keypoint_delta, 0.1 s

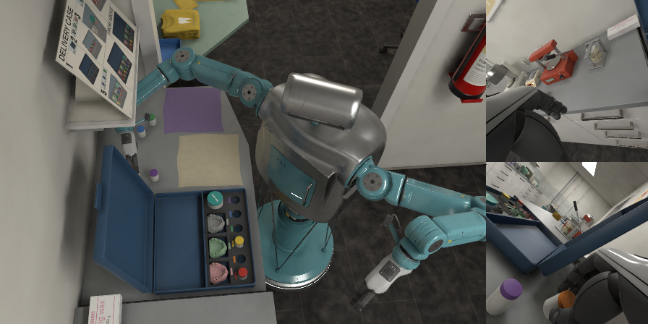R -340 1372 841, 6 92 -38, 18 -38 -91, 22, tips 16 29 124, 22 65 125, 4 68 125. L 364 1115 339, 0 100 0, 71 0 71, 96, tips 15 12 123, 21 -106 124, 4 -106 125. Base. Camera 1454, 3 84 54, 100 -4 0

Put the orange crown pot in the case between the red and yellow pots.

R529489502505496490501508517t502514496i499492498m500493498 L500500500 B500500500
